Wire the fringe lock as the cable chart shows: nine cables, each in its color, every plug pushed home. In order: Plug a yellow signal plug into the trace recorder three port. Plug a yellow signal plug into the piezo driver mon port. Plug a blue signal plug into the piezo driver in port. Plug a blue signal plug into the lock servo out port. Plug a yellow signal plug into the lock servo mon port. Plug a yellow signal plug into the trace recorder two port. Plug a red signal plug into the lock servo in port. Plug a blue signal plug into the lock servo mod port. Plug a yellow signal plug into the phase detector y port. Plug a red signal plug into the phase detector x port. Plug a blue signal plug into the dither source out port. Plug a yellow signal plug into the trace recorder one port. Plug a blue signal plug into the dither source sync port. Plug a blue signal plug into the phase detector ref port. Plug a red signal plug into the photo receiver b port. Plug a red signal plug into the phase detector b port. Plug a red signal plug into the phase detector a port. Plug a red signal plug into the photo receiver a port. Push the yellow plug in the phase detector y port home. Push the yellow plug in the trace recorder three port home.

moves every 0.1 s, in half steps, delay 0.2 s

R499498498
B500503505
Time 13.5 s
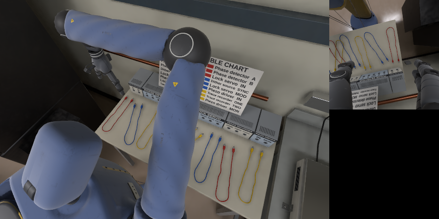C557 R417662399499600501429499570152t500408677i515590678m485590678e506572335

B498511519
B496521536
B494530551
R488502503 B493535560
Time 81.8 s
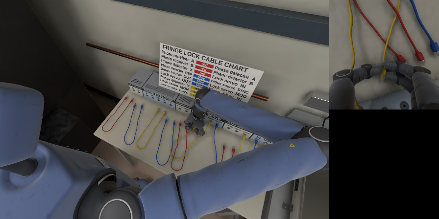C557 R528750369495600506434492574002t500485657i515508659m485512659e594621289

R527438465t500511494e509468441
R540436456498496497500i500490494m500489495
R550444452496488493500t500513492i500488493m500488494
R559458451492480491500t500515491i500487492m500487493
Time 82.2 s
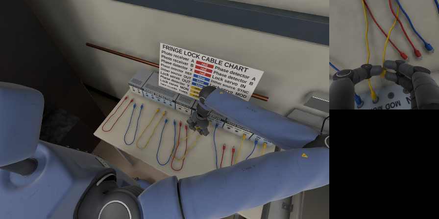C557 R533739364495600506433492574002t500485658i515508660m485512660e596615280

R567470453489474488500t500516490i500487492m500486492e503482457
R575484450487470484500e501484466
R580496444486468483500e503492462
R584504446486468483500e504502463
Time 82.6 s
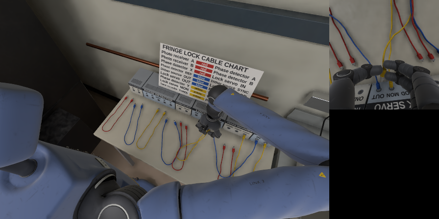C557 R547731353502600501422501563001t500486658i515507660m485512660e597610267

R585506458489470483500e503504469
R586514474491478487500e504510473
R589524493e505516475
R584532514498498497500
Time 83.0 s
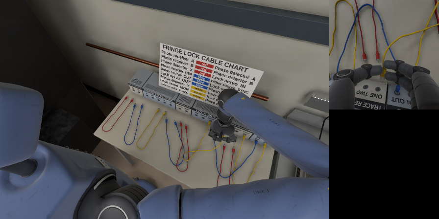C557 R566732343513599494411514543001t500486658i515507660m485512660e598610258

R569534528
R547530531
R528520527
R513510516
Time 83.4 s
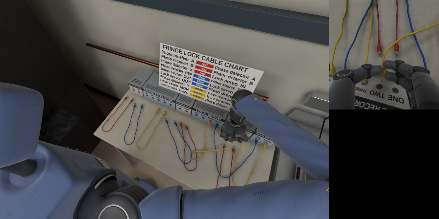C557 R583740346514599493410516540001t500486658i515507660m485512660e598613257

R504502507t500515491i500488493m500487493
Rt500511494i500490495m500490495
hold
Rt500512493
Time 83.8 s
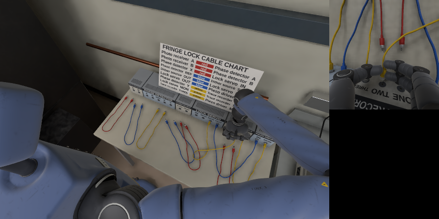C557 R586742349515599493410516541001t500486658i515507660m485512660e598614260

hold
hold
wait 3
R498496504500502500500
R498496508500504500500
